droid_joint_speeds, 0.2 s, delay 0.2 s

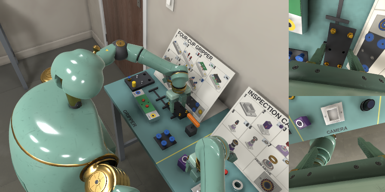R joints 132 78 -105 130 145 -120 93, 376 -333 996, -1 0 -100, 0 -100 0, 110. L joints 103 17 -104 73 -107 86 -61, 586 70 853, 0 -9 -100, 100 -1 0, 58. Torso joints 245. Base. Camera 30 -563 1828, 34 59 -73, 87 -50 0

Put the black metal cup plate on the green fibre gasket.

[0.00, 0.02, 0.00, 0.00, 0.00, 0.00, -0.02, 0.00, 0.17, 0.55, -0.13, 0.94, -0.18, 0.03, 0.30, 0.57, 0.000, 0.000, 0.000, 0.00]
